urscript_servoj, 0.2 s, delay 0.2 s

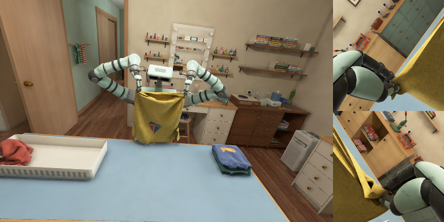R joints 141 83 -59 121 147 -115 100, 363 -144 1232, 13 4 -99, 95 27 13, 0, tips 13 39 102, 19 45 104, 7 47 104. L joints 130 82 -45 121 151 -125 105, 362 163 1234, 13 -4 -99, -95 27 -13, 0, tips 17 -38 103, 19 -48 106, 6 -42 103. Torso joints 158. Base. Camera 1287 -68 1514, -91 12 -41, 8 99 11
servoj([2.4654, 1.4408, -1.0296, 2.1137, 2.5649, -2.0052, 1.7508]) # right
rq_move(255) # right
set_thumb([0.013, 0.039, 0.102]) # right
set_index([0.019, 0.045, 0.104]) # right
set_middle([0.007, 0.047, 0.104]) # right
servoj([2.2695, 1.4313, -0.7770, 2.1082, 2.6358, -2.1808, 1.8372]) # left
rq_move(255) # left
set_thumb([0.017, -0.038, 0.103]) # left
set_index([0.019, -0.048, 0.106]) # left
set_middle([0.006, -0.042, 0.103]) # left
set_torso([0.158])
set_base([0.000, 0.000, 0.0000])

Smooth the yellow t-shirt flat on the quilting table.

servoj([2.4356, 1.4392, -1.0262, 2.1134, 2.5277, -1.9859, 1.7300]) # right
set_thumb([0.018, 0.068, 0.082]) # right
set_index([0.016, 0.023, 0.091]) # right
set_middle([0.005, 0.035, 0.098]) # right
servoj([2.2368, 1.4283, -0.7687, 2.1119, 2.5979, -2.1616, 1.8167]) # left
set_thumb([0.019, -0.072, 0.079]) # left
set_index([0.015, -0.018, 0.089]) # left
set_middle([0.004, -0.032, 0.098]) # left
set_base([0.000, 0.000, -0.0001])
